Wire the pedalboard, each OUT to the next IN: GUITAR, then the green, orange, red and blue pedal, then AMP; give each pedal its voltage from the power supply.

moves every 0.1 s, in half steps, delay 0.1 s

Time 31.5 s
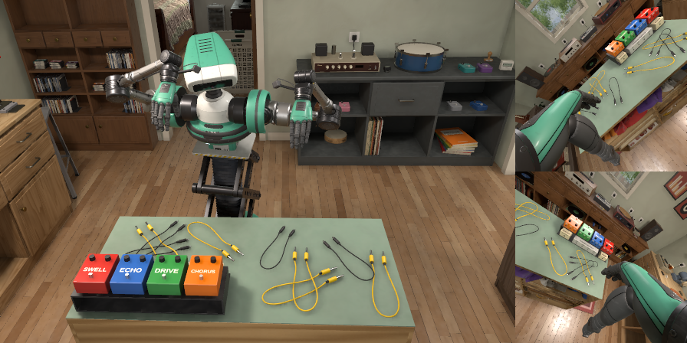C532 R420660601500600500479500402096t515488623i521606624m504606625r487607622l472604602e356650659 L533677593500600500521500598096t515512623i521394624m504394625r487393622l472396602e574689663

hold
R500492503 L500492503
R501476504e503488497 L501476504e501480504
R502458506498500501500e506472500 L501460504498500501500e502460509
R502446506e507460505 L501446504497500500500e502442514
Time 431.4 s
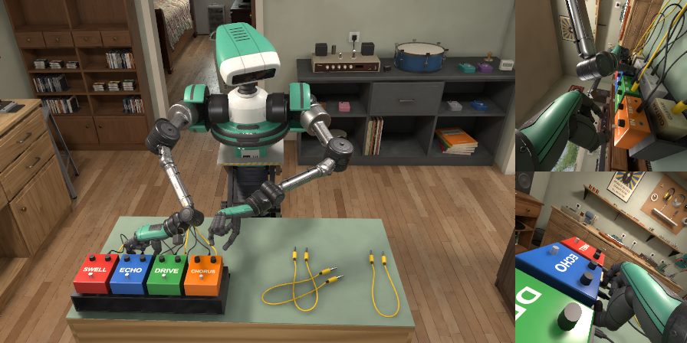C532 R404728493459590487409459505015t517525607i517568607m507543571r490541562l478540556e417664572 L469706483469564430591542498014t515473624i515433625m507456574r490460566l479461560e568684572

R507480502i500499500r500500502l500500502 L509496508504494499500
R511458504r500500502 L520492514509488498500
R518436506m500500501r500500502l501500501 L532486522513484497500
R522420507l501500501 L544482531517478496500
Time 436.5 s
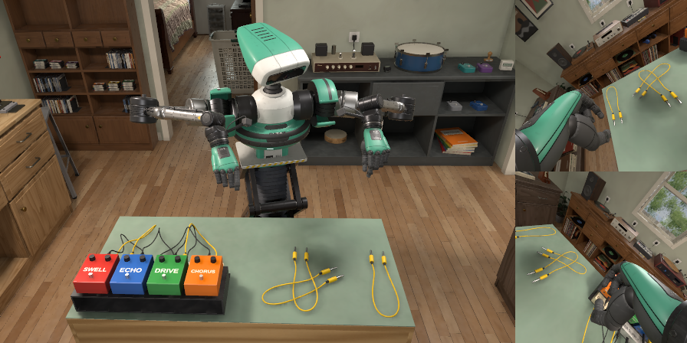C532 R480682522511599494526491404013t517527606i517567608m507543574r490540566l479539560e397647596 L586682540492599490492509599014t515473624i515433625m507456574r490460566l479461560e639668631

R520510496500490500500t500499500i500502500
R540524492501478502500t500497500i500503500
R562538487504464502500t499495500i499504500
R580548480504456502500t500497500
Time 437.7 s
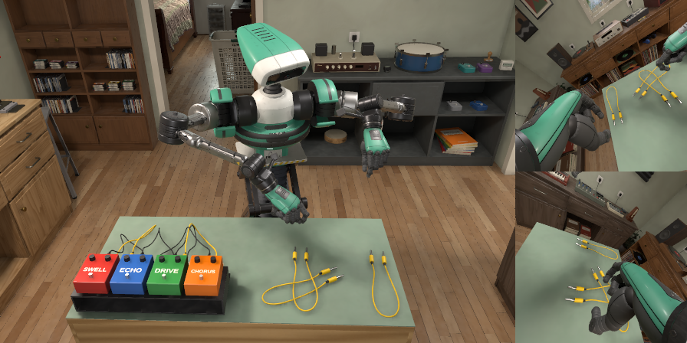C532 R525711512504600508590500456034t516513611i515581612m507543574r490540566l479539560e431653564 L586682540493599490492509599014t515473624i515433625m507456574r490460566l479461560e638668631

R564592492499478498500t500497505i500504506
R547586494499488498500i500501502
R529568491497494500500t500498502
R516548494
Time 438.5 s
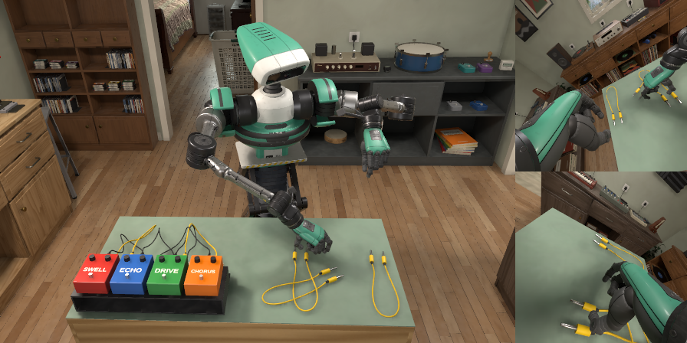C532 R541737510502600508597500474041t515508617i515585618m507543574r490540566l479539560e450670558 L586682540492599490492509599014t515473624i515433625m507456574r490460566l479461560e638668631

R499518498e506504498
R499538498501500502500e510514499
R499542498e510520499
R502534499t500502497i500497496
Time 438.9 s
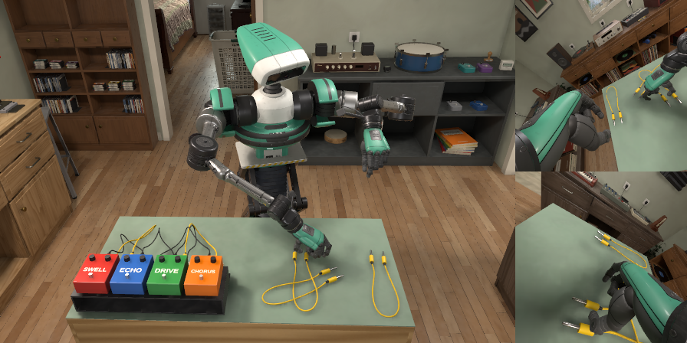C532 R541743509502600509597501474041t515508617i515585618m507543574r490540566l479539560e452672558 L586682540492599490492509599014t515473624i515433625m507456574r490460566l479461560e638668631

R506526498t500505496i500498499
R509518498t500505499i500496500m500500499r500500499l500500499
R509510498t500503494i500496493m499500500r500499500l501500500
R504512499t501505493i501495492r499500500
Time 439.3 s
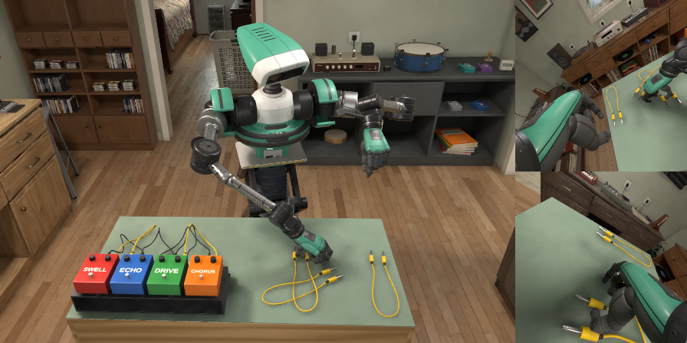C532 R542747509502600509597500474033t515513613i515579614m506543574r490540566l479539559e454675558 L586682541492599490492509599014t515473624i515433625m507456574r490460566l479461560e638668631

R503514500t502510494i502492494
R502508499t501510497i501490498r500501500
Rt501506499i501495500
R500502500t500501500i500495500
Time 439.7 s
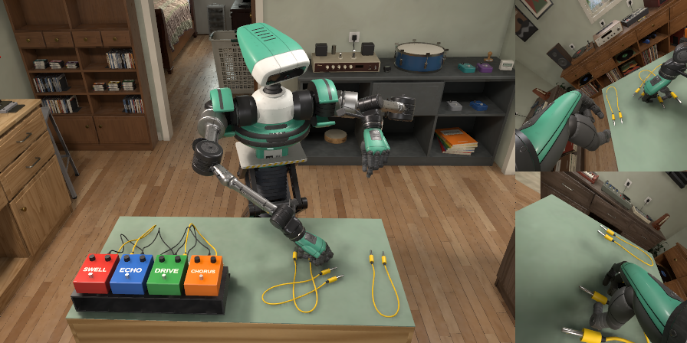C532 R543749509502600509597501474018t517523607i517570608m506543574r490541566l479539560e455676558 L586682540492599490492509599014t515473624i515433625m507456574r490460566l479461560e638668631

Ri501495500
Rt500501500
Rt500503500i500495500
Rt500505500i500495500
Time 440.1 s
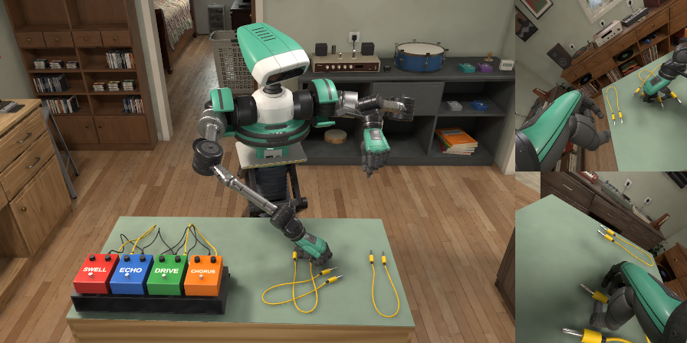C532 R543749509502600509597501474016t517523607i518565608m506543574r490541566l479539560e455676558 L586682540492599490492509599014t515473624i515433625m507456574r490460566l479461560e638668631

Ri500495500
Rt501504500i501495500
Rt501504500i501495500
Rt500504500i500495500
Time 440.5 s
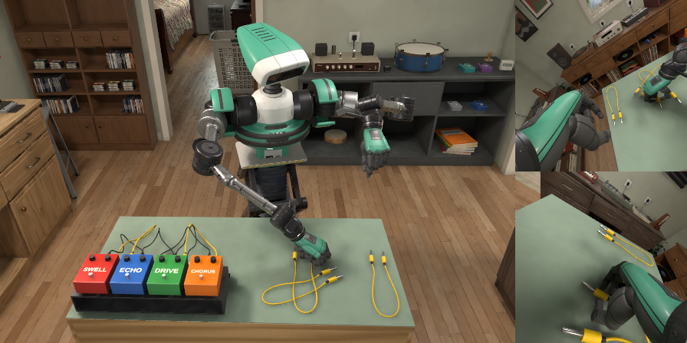C532 R543749509502600509597501474008t517528607i518560608m506543574r490541566l479539560e455676558 L586682540492599490492509599014t515473624i515433625m507456574r490460566l479461560e638668631

Rt500504500i500495500
Rt500499500i500499500
Rt500502498i500497498m500501499r500500499l500500499
R500498500t501505497i501495497m501500497r500500497l500500498
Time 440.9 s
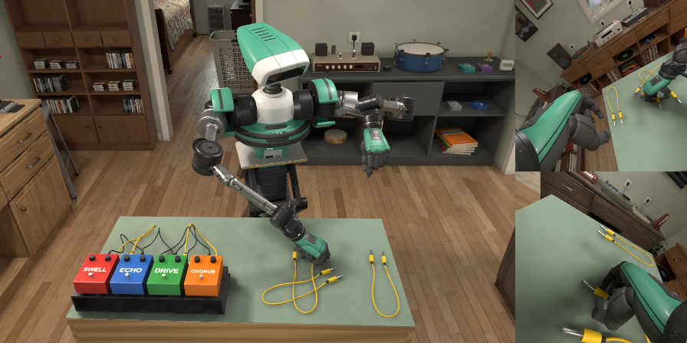C532 R543749509502600509597501474005t517530606i518557608m506543574r490541566l479539559e455676558 L586682540492599490492509599014t515473624i515433625m507456574r490460566l479461560e638668631

R501482502t501508496i502493496l501500497
R501460502502502499500t500506498m500500497r500500497
R501436502506506498500t500506497i501491496m500500497r500500497l501500497
R502418499512512495500t500506498m500500497r500500497e490458498
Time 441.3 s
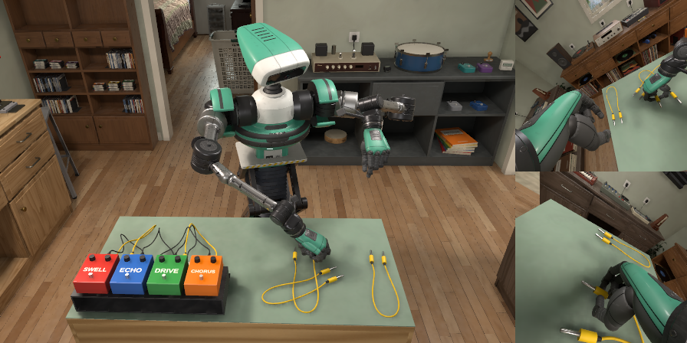C532 R543742509503599511596500472002t518533606i519557608m506543569r490540562l480539556e454672558 L586682540492599490492509599014t515473624i515433625m507456574r490460566l479461560e638668631

R502398496522520492500m500500497r500500497l500500498e490452501
R500386494529530488500i502492496m500500497r500500497l500500498e486454502
R497376497534534484500e475458505
R496374501534534481500m500500497r500501498l500501498e475456505
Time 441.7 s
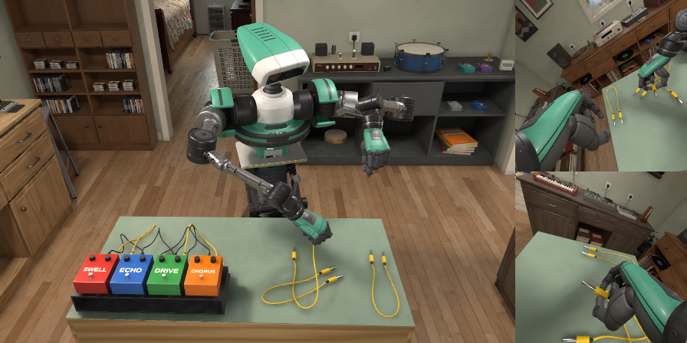C532 R543721509512596525590500456002t517533607i519557608m507543566r490540559l479539553e451665558 L586682540492599490492509599014t515473624i515433625m507456574r490460566l479461560e638668631

R494374500533534480500
R496378498532534478500
R499382498530534477500i500491495m500501499r499501499l500501499
R500382497526532475500e475464511
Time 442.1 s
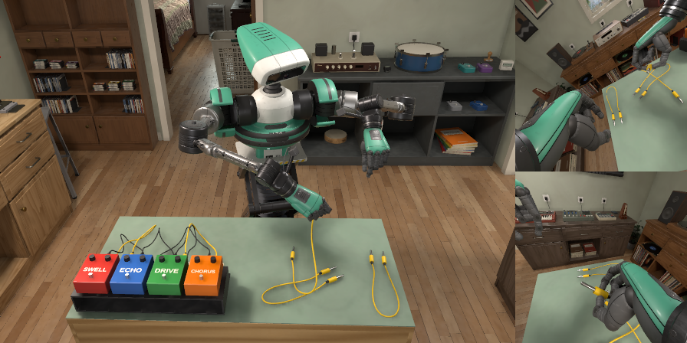C532 R544691509538583542574500433002t517533607i519557608m507544564r490541557l479540552e444655560 L586682540492599490492509599014t515473624i515433625m507456574r490460566l479461560e638668631

R500384500523530475500
R497382503520530475500i502492496m500501499r500501499l500501499 L499502498t500501500i500499500
R494384502520528475500 L492516491499500508500
R496382501518526474500e477462519 L482530479500498518500t500503500i500497500
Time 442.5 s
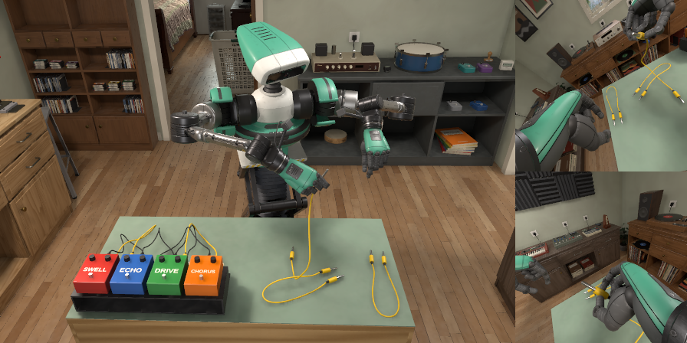C532 R544666509561566543557500418002t517533607i519557608m506545562r490542556l478542551e437648563 L585683540490599490492509599014t515474624i515433625m507456574r490460566l479461560e638668631

R498380501516526476500e481458521 L473548465502498527500
R498378501513526476500e484460521 L464560455500498534500t500503500i500497500
R501374502511524475500e491454523 L457570450499496543500t500504500i500496500
R503382503512524477500e497454524 L453584448499496545500i500497500
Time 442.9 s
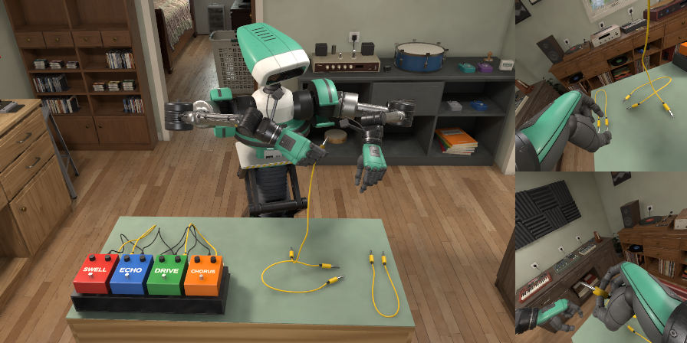C532 R544639509579549536541500409003t517533607i520557608m506545562r490543556l478542551e434639568 L577696531467594491488506599020t515478624i515429625m507456574r490460566l479461560e637674628

R503380503509522477500e499454524 L452588444498496547500t500505500i500495500
R501384504506522476500 L452590444498496547500t500503500i500497500
R498394504506520479500 L457582447498494544500t500505500i500495500
R498406504506518482500 L464570455497494537500t501503500i500498500
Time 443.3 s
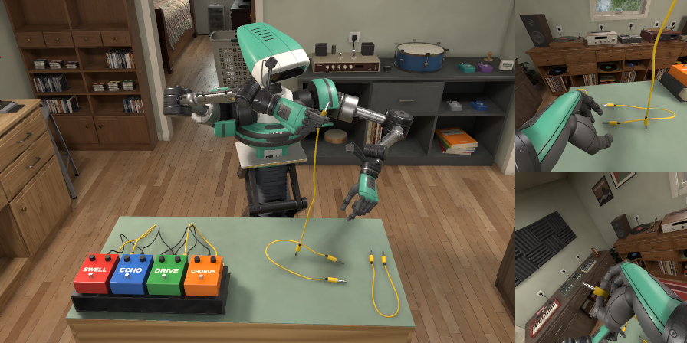C532 R545614509591534524526500403003t517533607i520557608m506545562r490543556l478542551e434629573 L566713519439578489484502599027t514482624i515424625m507456574r490460566l479461560e634684623

R497428503503514485500 L472554464498496528500t501503500i500497500
R497450503501510489500t502506496i501491495 L478538474497498521500
R498474501 L488520486498498513500
hold
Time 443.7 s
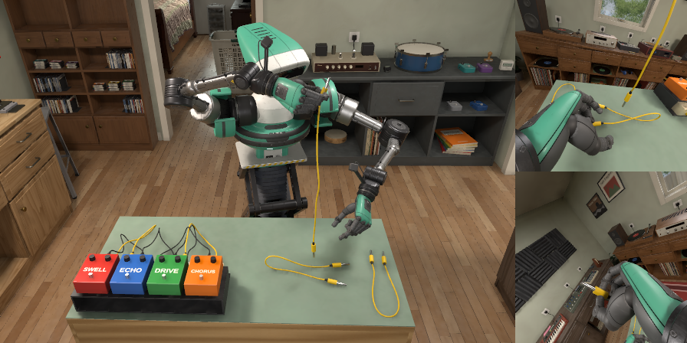C532 R545602509595526518518500402002t518533606i520557608m506545562r490543556l478542551e435625576 L561722513427567487482500598031t515485624i515421625m507456574r490460566l479461560e630691620

hold
hold
hold
hold
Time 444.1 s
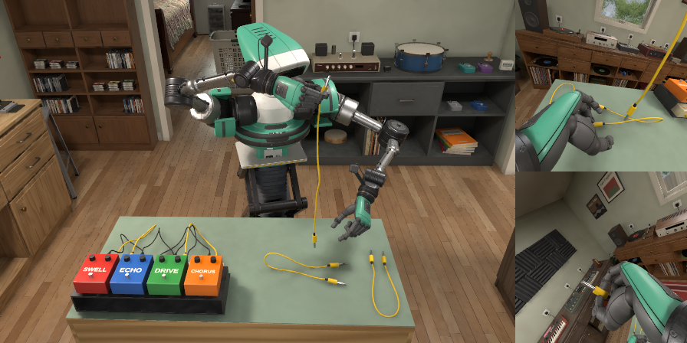C532 R545602509595526518518500402002t518534606i520557608m506545562r490543556l478542551e435625575 L561721513427567486482500598031t515485624i515421625m507456574r490460566l479461560e630691620

hold
L500500500
hold
hold
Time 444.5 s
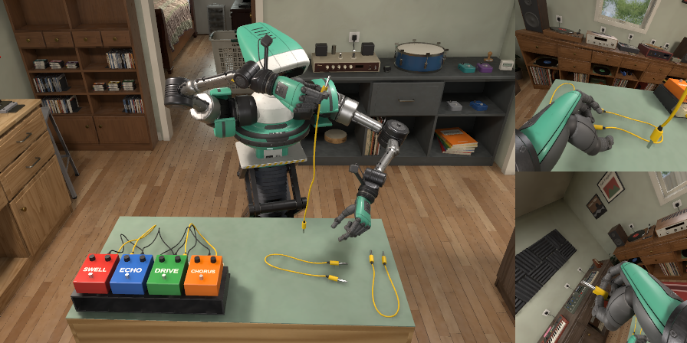C532 R545602509595526518518500402002t518534606i520557608m506545562r490543556l478542551e435625575 L561722513427567486482500598031t515485624i515421625m507456574r490460566l479461560e630691620

hold
hold
hold
hold
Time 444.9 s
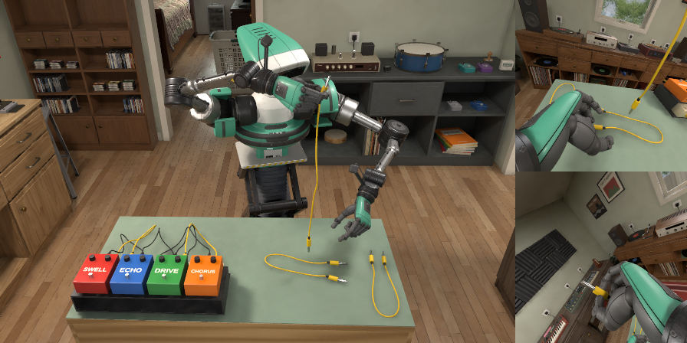C532 R545602509595526518518500402002t518534606i520557608m506545562r490543556l478542551e435625575 L561722513427567486482500598031t515485624i515421625m507456574r490460566l479461560e630691620

hold
hold
hold
hold
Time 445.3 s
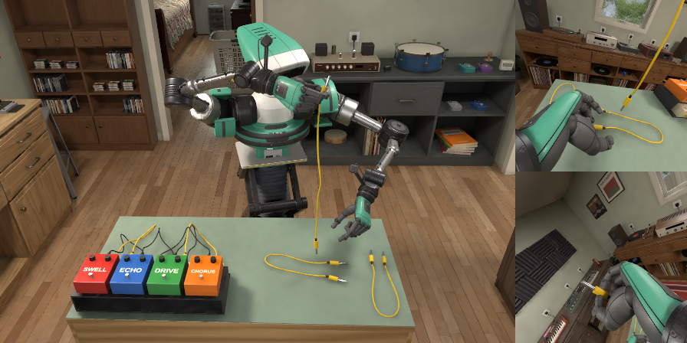C532 R545602509595526518518500402002t518534606i520557608m506545562r490543556l478542551e435625575 L561722513427567486482500598031t515485624i515421625m507456574r490460566l479461560e630691620

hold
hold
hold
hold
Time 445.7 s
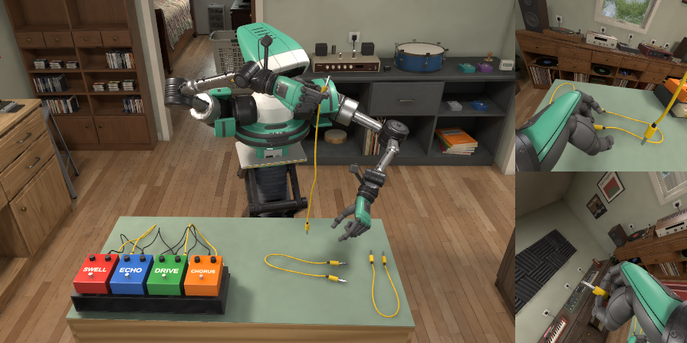C532 R545602509595526518518500402002t518534606i520557608m506545562r490543556l478542551e435625575 L561722513427567486482500598031t515485624i515421625m507456574r490460566l479461560e630691620

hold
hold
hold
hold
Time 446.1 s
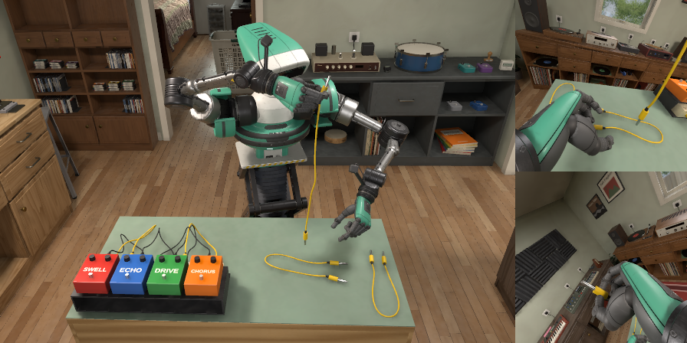C532 R545602509595526518518500402002t518534606i520557608m506545562r490543556l478542551e435625575 L561722513427567486482500598031t515485624i515421625m507456574r490460566l479461560e630691620

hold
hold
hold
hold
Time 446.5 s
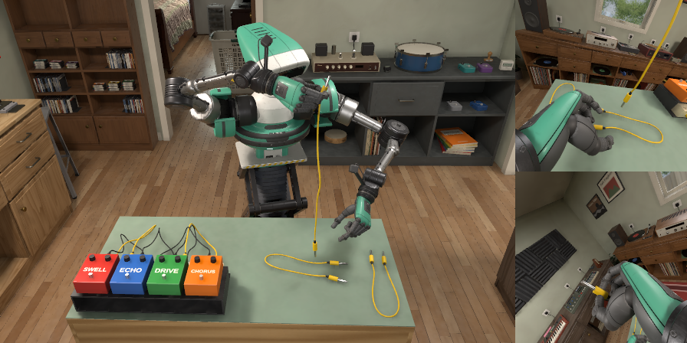C532 R545602509595526518518500402002t518534606i520557608m506545562r490543556l478542551e435625575 L561722513427567486482500598031t515485624i515421625m507456574r490460566l479461560e630691620

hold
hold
Rt501505498
hold
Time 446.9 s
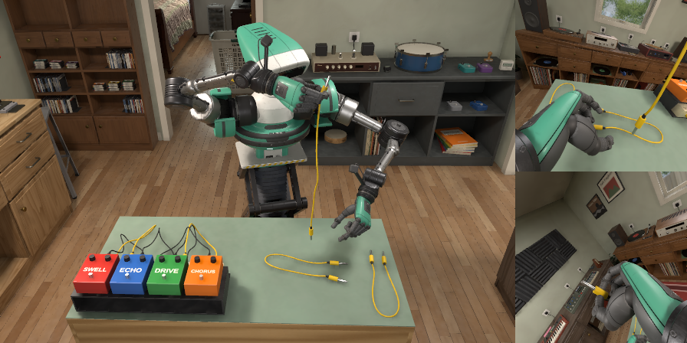C532 R545602509595526518518500402002t518533606i520557608m506545562r490543556l478542551e435625575 L561722513427567486482500598031t515485624i515421625m507456574r490460566l479461560e630691620

hold
hold
hold
hold
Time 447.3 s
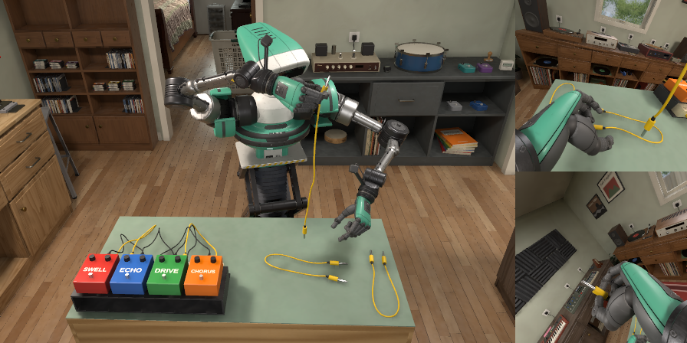C532 R545602509595526518518500402003t519533607i520556608m506545562r490543556l478542551e435625575 L561722513427567486482500598031t515485624i515421625m507456574r490460566l479461560e630691620

hold
hold
hold
hold
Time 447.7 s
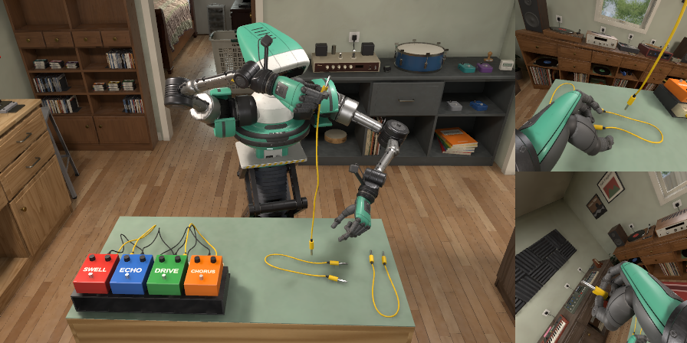C532 R545602509595526518518500402003t519533607i520556608m506545562r490543556l478542551e435625575 L561722513427567486482500598031t515485624i515421625m507456574r490460566l479461560e630691620

hold
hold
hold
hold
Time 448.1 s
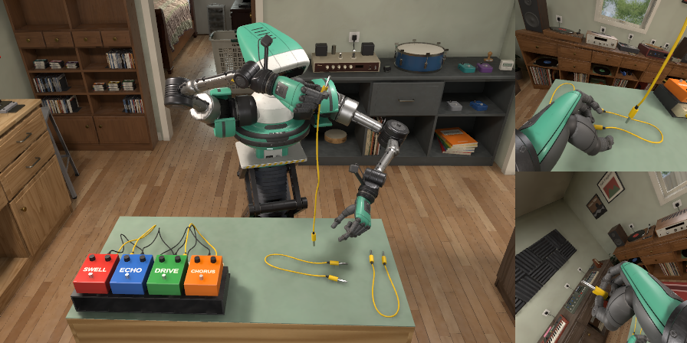C532 R545602509595526518518500402003t519533607i520556608m506545562r490543556l478542551e435625575 L561722513427567486482500598031t515485624i515421625m507456574r490460566l479461560e630691620

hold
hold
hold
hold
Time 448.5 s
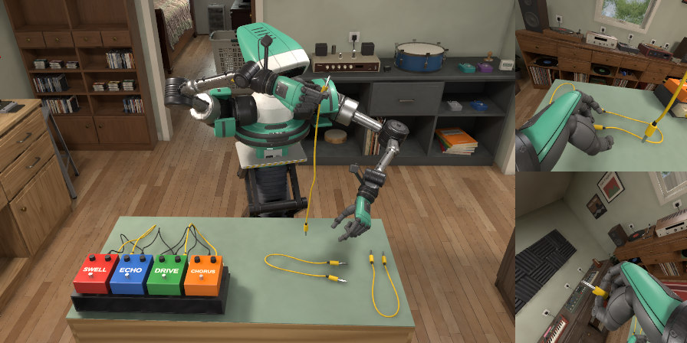C532 R545602509595526518518500402003t519533607i520556608m506545562r490543556l478542551e435625575 L561722513427567486482500598031t515485624i515421625m507456574r490460566l479461560e630691620

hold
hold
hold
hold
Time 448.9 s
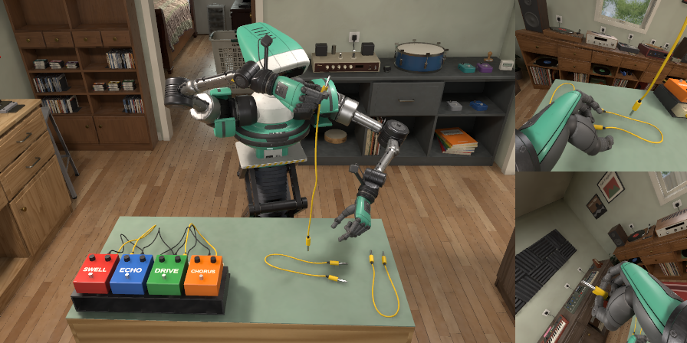C532 R545602509595526518518500402003t519533607i520556608m506545562r490543556l478542551e435625575 L561722513427567486482500598031t515485624i515421625m507456574r490460566l479461560e630691620

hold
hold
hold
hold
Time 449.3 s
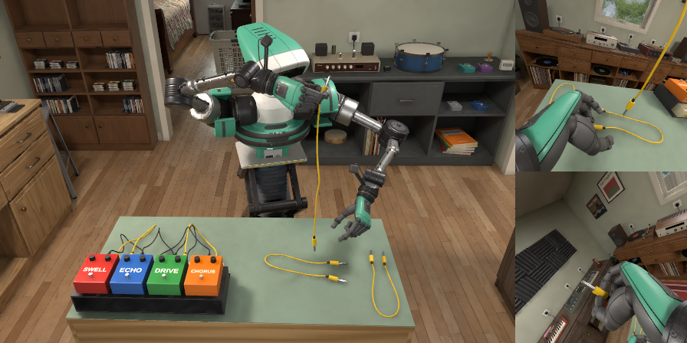C532 R545602509595526518518500402003t519533607i520556608m506545562r490543556l478542551e435625575 L561722513427567486482500598031t515485624i515421625m507456574r490460566l479461560e630691620

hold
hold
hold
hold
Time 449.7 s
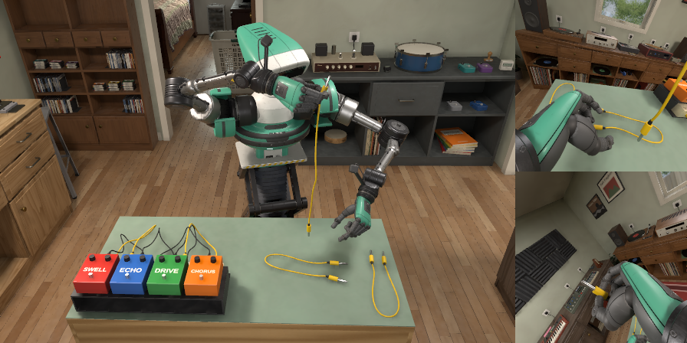C532 R545602509595526518518500402003t519533607i520556608m506545562r490543556l478542551e435625575 L561722513427567486482500598031t515485624i515421625m507456574r490460566l479461560e630691620

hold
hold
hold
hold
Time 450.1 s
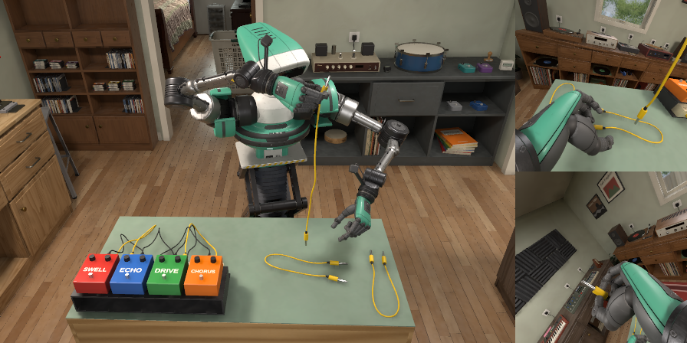C532 R545602509595526518518500402003t519533607i520556608m506545562r490543556l478542551e435625575 L561722513427567486482500598031t515485624i515421625m507456574r490460566l479461560e630691620

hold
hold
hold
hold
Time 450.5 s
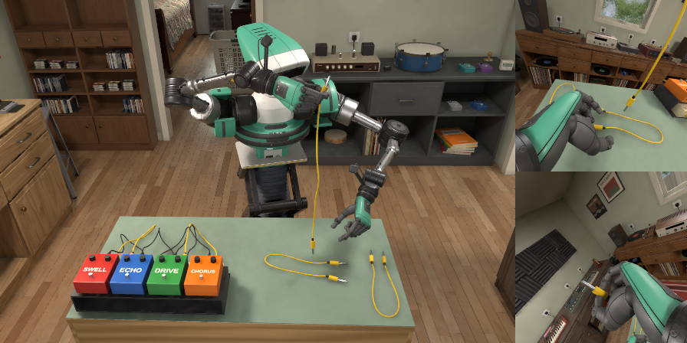C532 R545602509595526518518500402003t519533607i520556608m506545562r490543556l478542551e435625575 L561722513427567486482500598031t515485624i515421625m507456574r490460566l479461560e630691620

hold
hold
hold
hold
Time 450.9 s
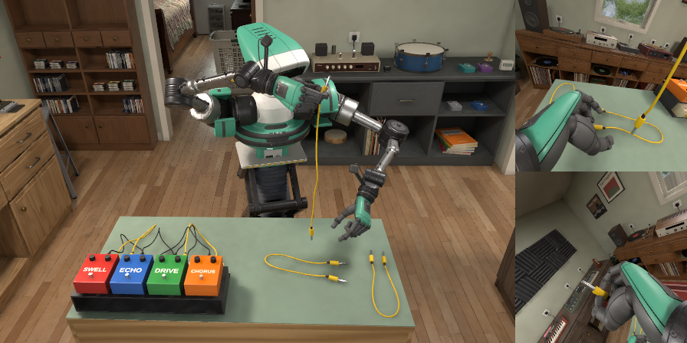C532 R545602509595526518518500402003t519533607i520556608m506545562r490543556l478542551e435625575 L561722513427567486482500598031t515485624i515421625m507456574r490460566l479461560e630691620

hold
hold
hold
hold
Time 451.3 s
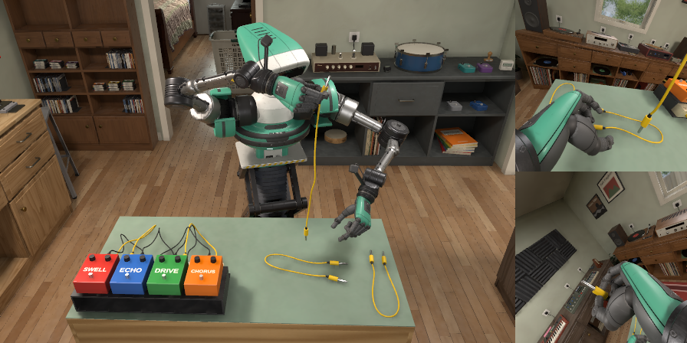C532 R545602509595526518518500402003t519533607i520556608m506545562r490543556l478542551e435625575 L561722513427567486482500598031t515485624i515421625m507456574r490460566l479461560e630691620

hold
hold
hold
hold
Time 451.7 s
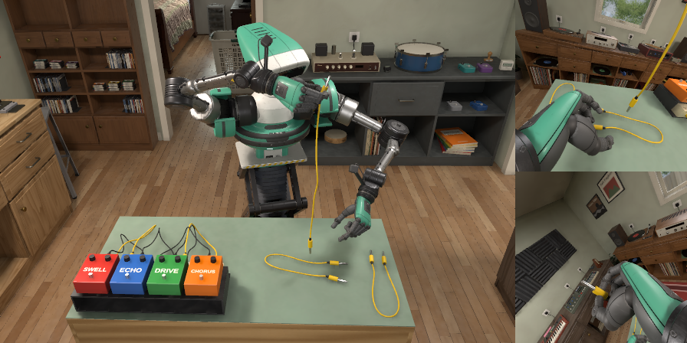C532 R545602509595526518518500402003t519533607i520556608m506545562r490543556l478542551e435625575 L561722513427567486482500598031t515485624i515421625m507456574r490460566l479461560e630691620

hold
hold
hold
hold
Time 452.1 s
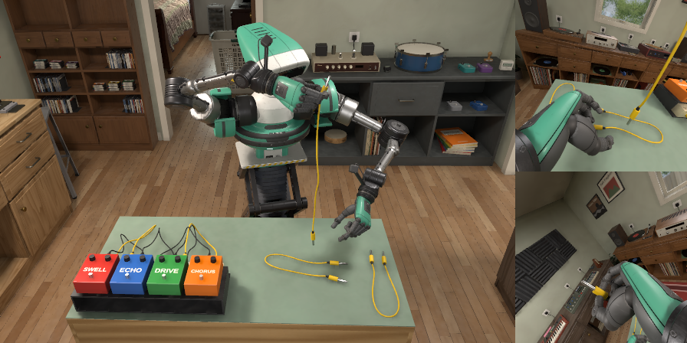C532 R545602509595526518518500402003t519533607i520556608m506545562r490543556l478542551e435625575 L561722513427567486482500598031t515485624i515421625m507456574r490460566l479461560e630691620

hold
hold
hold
Rt501506496
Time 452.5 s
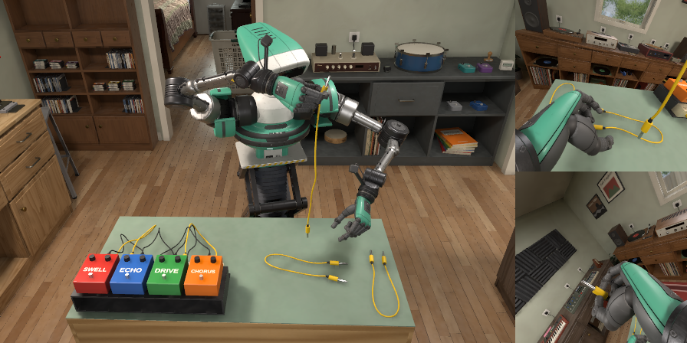C532 R545602509595526518518500402003t519533607i520556608m506545562r490543556l478542551e435625575 L561722513427567486482500598031t515485624i515421625m507456574r490460566l479461560e630691620

hold
hold
hold
hold
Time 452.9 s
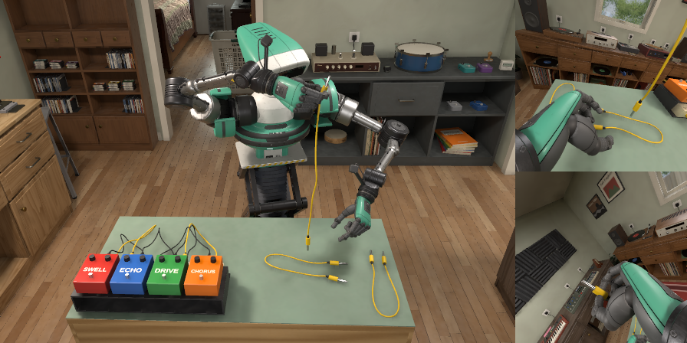C532 R545602509595526518518500402003t519533607i520556608m506545562r490543556l478542551e435625575 L561722513427567486482500598031t515485624i515421625m507456574r490460566l479461560e630691620

hold
hold
hold
hold
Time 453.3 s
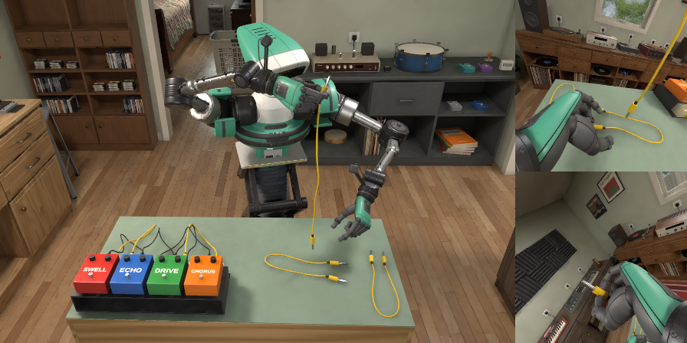C532 R545602509595526518518500402003t519533607i520556608m506545562r490543556l478542551e435625575 L561722513427567486482500598031t515485624i515421625m507456574r490460566l479461560e630691620

hold
hold
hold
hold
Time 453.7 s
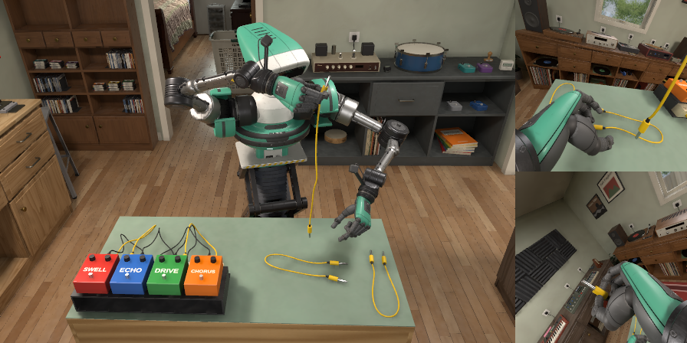C532 R545602509595526518518500402003t519533607i520556608m506545562r490543556l478542551e435625575 L561722513427567486482500598031t515485624i515421625m507456574r490460566l479461560e630691620

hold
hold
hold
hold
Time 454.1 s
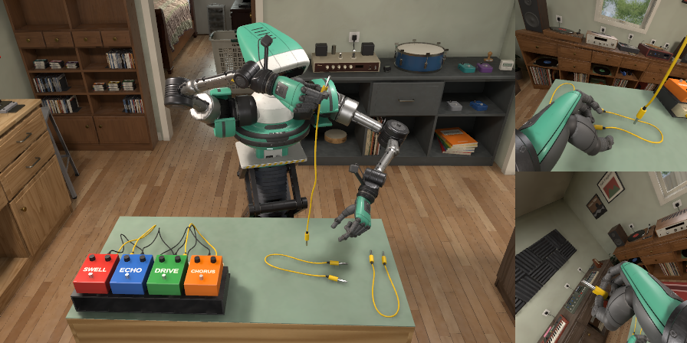C532 R545602509595526518518500402003t519533607i520556608m506545562r490543556l478542551e435625575 L561722513427567486482500598031t515485624i515421625m507456574r490460566l479461560e630691620

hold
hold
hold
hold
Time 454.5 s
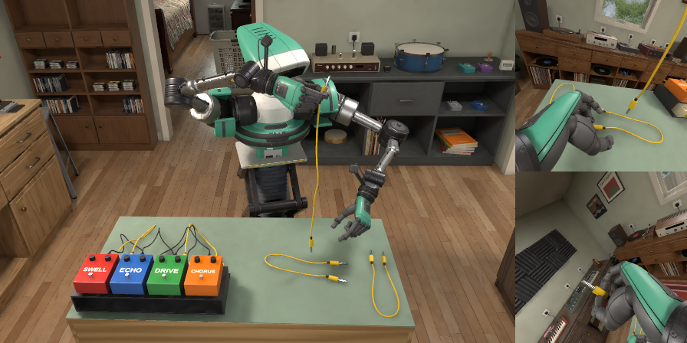C532 R545602509595526518518500402003t519533607i520556608m506545562r490543556l478542551e435625575 L561722513427567486482500598031t515485624i515421625m507456574r490460566l479461560e630691620

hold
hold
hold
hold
